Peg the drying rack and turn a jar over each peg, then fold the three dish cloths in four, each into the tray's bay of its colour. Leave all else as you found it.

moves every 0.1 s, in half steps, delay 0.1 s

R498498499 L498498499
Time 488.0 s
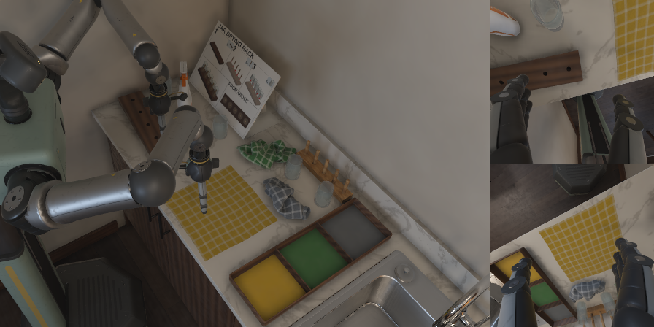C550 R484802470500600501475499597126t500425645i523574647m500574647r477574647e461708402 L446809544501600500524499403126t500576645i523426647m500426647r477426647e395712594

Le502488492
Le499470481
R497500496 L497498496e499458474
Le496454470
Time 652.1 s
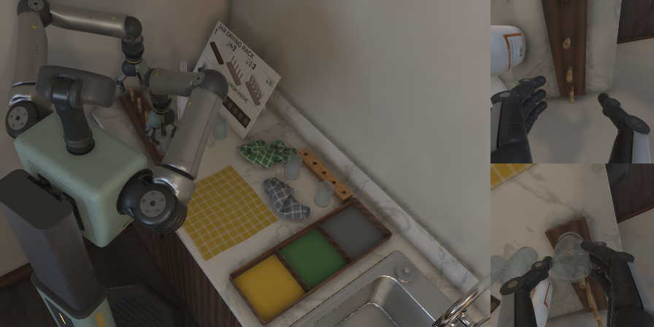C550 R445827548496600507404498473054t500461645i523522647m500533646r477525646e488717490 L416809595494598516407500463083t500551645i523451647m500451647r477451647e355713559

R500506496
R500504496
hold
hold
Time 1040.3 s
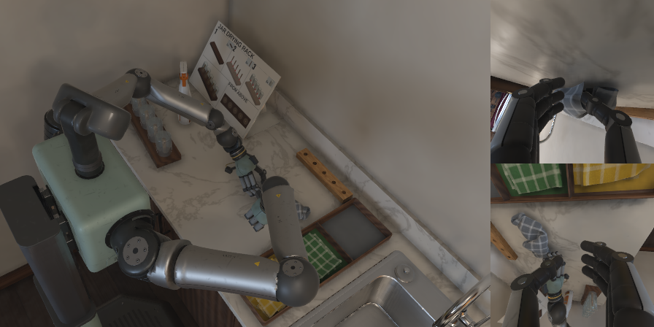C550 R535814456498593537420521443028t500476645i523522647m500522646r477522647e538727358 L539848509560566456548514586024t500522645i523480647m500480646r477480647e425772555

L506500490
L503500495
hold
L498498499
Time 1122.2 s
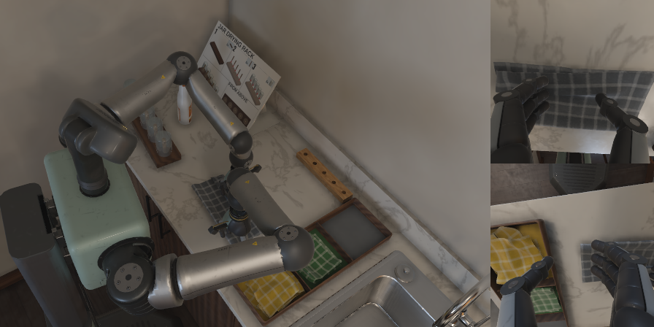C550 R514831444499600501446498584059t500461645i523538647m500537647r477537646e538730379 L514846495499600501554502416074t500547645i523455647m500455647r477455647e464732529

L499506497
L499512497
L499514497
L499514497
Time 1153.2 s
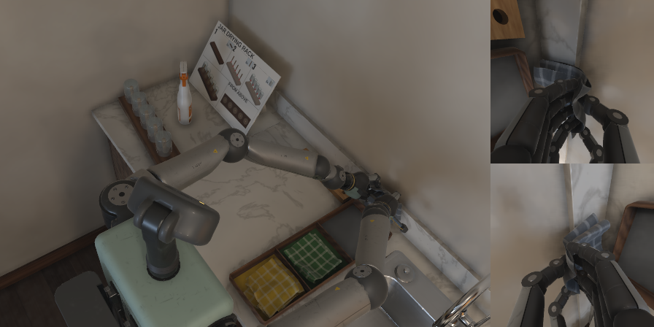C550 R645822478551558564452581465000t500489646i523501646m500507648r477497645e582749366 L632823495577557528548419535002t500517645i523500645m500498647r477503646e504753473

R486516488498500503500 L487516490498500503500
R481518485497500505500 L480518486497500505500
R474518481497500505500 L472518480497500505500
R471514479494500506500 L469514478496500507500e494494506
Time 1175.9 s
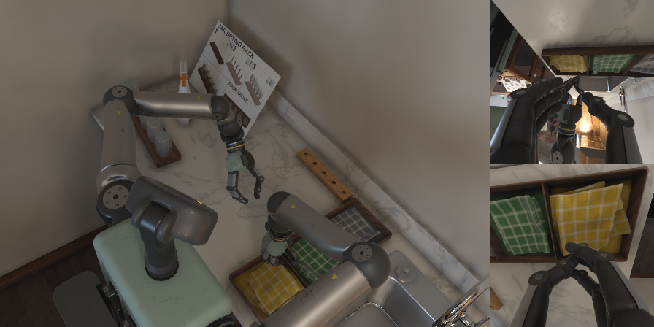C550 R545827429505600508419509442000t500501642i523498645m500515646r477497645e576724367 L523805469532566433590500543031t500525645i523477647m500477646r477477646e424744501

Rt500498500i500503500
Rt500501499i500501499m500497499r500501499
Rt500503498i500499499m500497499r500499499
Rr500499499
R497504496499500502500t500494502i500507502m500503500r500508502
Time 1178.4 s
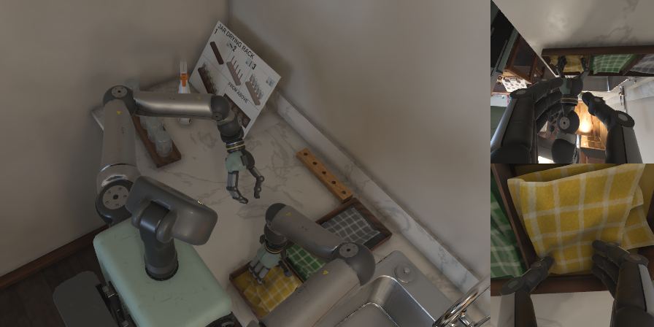C550 R542850429500600500419500441061t500460645i523539646m500539646r477539647e574740375 L523805469532566433590500543031t500525645i523477647m500477646r477477646e424744501

R499504497
Rt500498500
Rm500500501
Rt500501500i500499500m500499501r500499500
Rt500505500i500495500m500495501r500495500
hold
R501506498t500505500i500495500m500495500r500495500
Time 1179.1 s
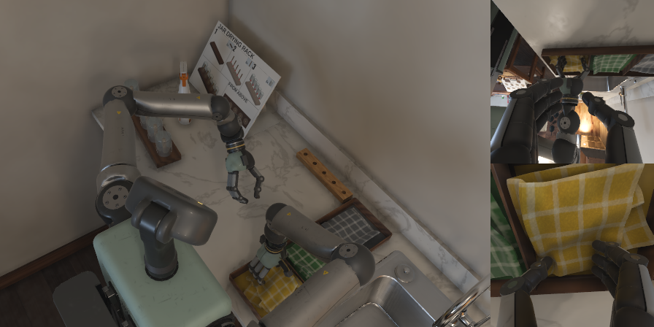C550 R542850429500600500419500441060t500460645i523538646m500538646r477538647e574740375 L523805469532566433590500543031t500525645i523477647m500477646r477477646e424744501

Rt500505500i500495500m500495500r500495500
Rt500505500i500495500r500495500
Rt500505500i500495500m500495500r500495500
R504504497t500505500i500495500r500495500
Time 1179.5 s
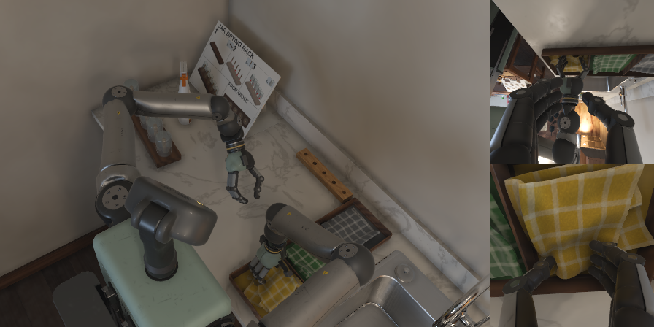C550 R542850429500600500419499441053t500465645i523534646m500536646r477532647e574740375 L523805469532566433590500543031t500525645i523477647m500477646r477477646e424744501

Rt500505500i500495500m500495501r500495500
Rt500505500i500495500r500495500
Rt500506500i500495500m500496501r500495500
R504506497t500506500i500495500m500495500r500495500
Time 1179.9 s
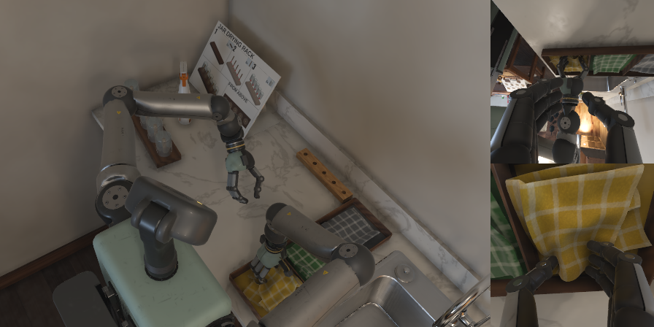C550 R542850430500600500419500441046t500469645i523530646m500533646r477527647e574740375 L523805469532566433590500543031t500525645i523477647m500477646r477477646e424744501

Rt500506500i500495500r500495500
Rt500506500i500495500m500495500r500495500
Rt500506500i500495500r500495500
Rt500506500i500495500m500495501r500495500
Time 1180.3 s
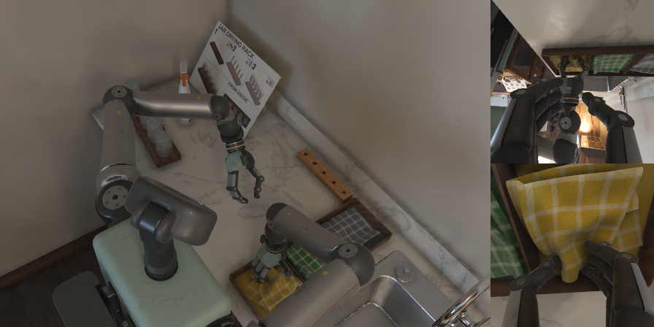C550 R543850430500600500419500442039t500474645i523527647m500531646r477522647e574740375 L523805469532566433590500543031t500525645i523477647m500477646r477477646e424744501

R504506497t500506500i500495500r500494500
Rt500506500i500495500m500495500r500494500
Rt500506500i500494500m500495500r500494500
Rt500506500i500494500m500495500r500494500
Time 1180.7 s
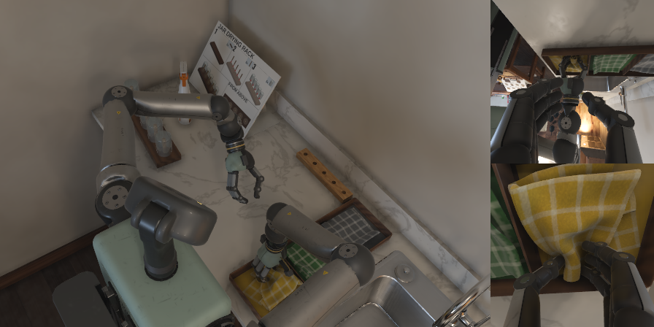C550 R543850430500600500419500442029t500480645i523523647m500527646r477517647e574740375 L523805469532566433590500543031t500525645i523477647m500477646r477477646e424744501

Rt500506500i500494500r500494500
R502506497t500506500i500494500m500496501r500494500
Rt500506499i500494499m500496500r500493499
R502506497t500502499i500494499m500496500r500493499
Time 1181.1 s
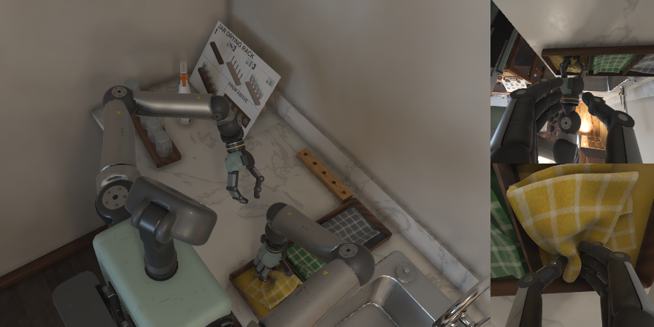C550 R543850430500600500419500442020t500485646i523518647m500523646r477512647e574740375 L523805469532566433590500543031t500525645i523477647m500477646r477477646e424744501

Ri500494499m500495500r500493499
R502506497i500495500r500493499
Ri500495500m500495500r500493499
R504506497i500495500m500495500r500493499
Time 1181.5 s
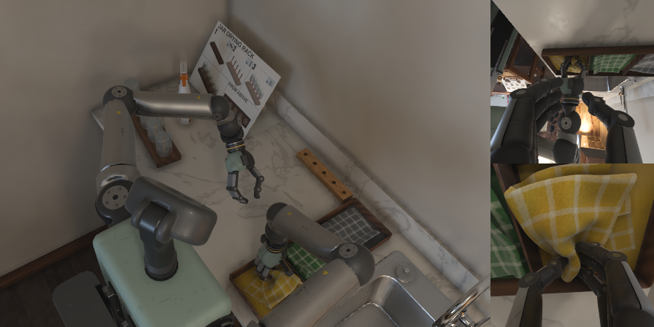C550 R543850430500600500419500442017t500485645i523514647m500520646r477507647e574740375 L523805469532566433590500543031t500525645i523477647m500477646r477477646e424744501

Ri500494499m500495500
Rt500502499i500494499m500495500
R504506497i500494499m500495500
Ri500494500m500498500
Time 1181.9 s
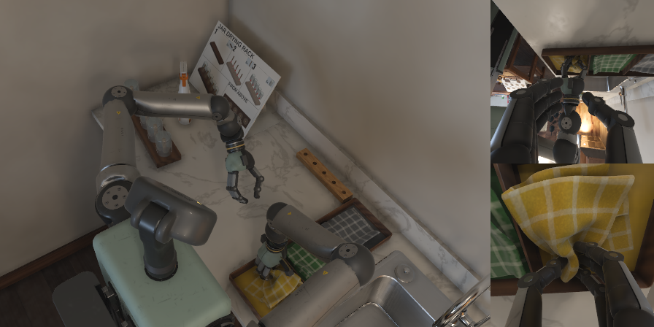C550 R543850430500600500419500442015t500484646i523511647m500517647r477503648e574740375 L523805469532566433590500544031t500525645i523477647m500477646r477477646e424744501

Rt500502500i500495500m500500499
Ri500494500
Ri500496499
Rt500505498m500498500r500496498
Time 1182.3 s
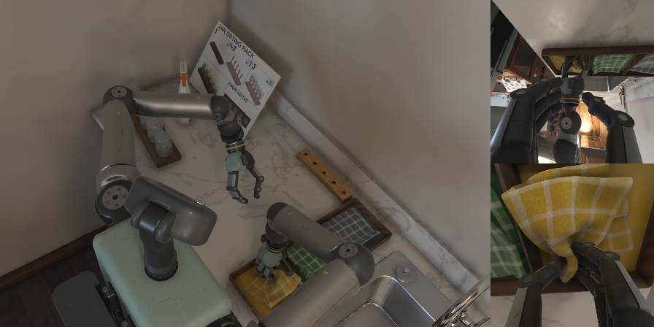C550 R543850430500600500419500442015t500484646i523506647m500516646r477503647e574740375 L523805469532566433590500543031t500525645i523477647m500477646r477477646e424744501

Rt500508497i500496498m500496500r500494498
Rt500509496i500495497r500494497
R502506497
hold
Ri500497499
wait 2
R500498496 L500496496
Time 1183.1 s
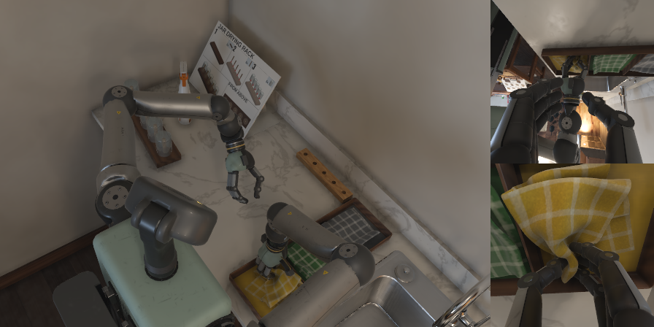C550 R543850430500600500419500442012t500485645i523505646m500515646r477501647e574740375 L523805469532566433590500543031t500525645i523477647m500477646r477477646e424744501

R499488493 L502494497
R498474492 L502492497497500498500
R498458492m500498499 L501488494495502497500
R497444489504500497500 L501486494495502497500
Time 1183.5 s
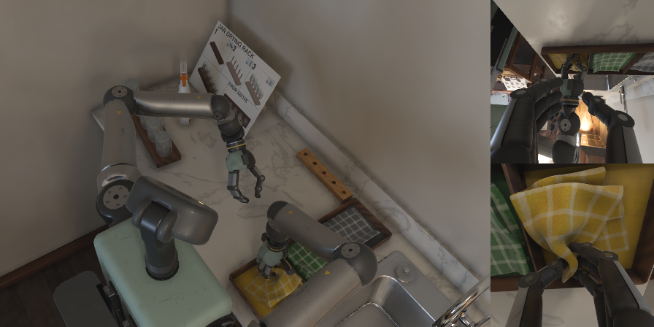C550 R543847430500600500419500442008t500488644i523503646m500514646r477500646e575738374 L523804469533565431590500543031t500525645i523477647m500477646r477477646e424744501

R499434486506500497500 L504482493493502496500
R501430487506500497500 L505482491490502497500
R501430487507498495500 L505482491490502497500
R502430488508498493500e501450473 L506482494493502496500
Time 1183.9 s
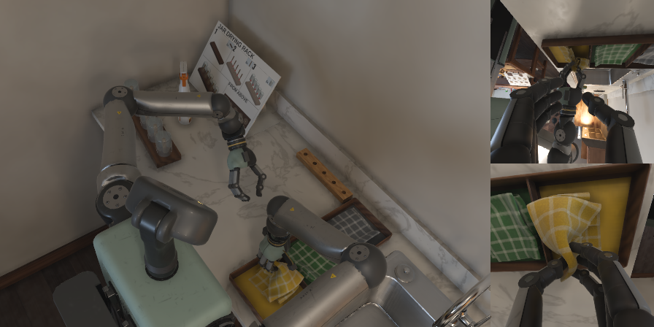C550 R543832428503600505419505442008t500488644i523503646m500514646r477500646e577729369 L524800468533560427591501542031t500525645i523477647m500477646r477477646e424744501

R502430488510500494500e502452469 L506482494493502496500
R501430487510500494500e500454468 L504484493493502496500
R502432485507500495500 L502484492490502497500
R502428488507500495500 L504482493490500497500
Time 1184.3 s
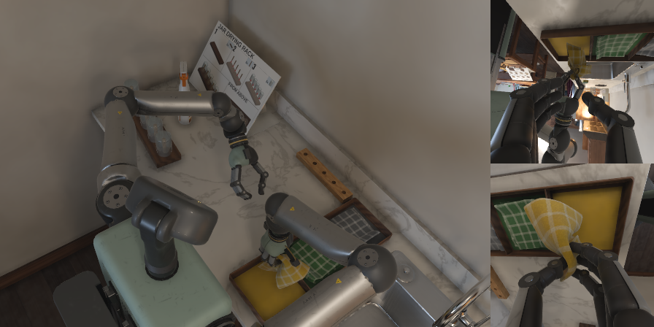C550 R544815425508599513420514442008t500488644i523503646m500514646r477500646e577716360 L525796467534554423592500540031t500525645i523477647m500477646r477477646e424745501

R502430488508500493500 L506482494493500496500
R502430488510498494500 L506482494493502496500
R504432489510498494500 L505482491490502497500
R508432491508500493500e488456464 L505484491490502497500
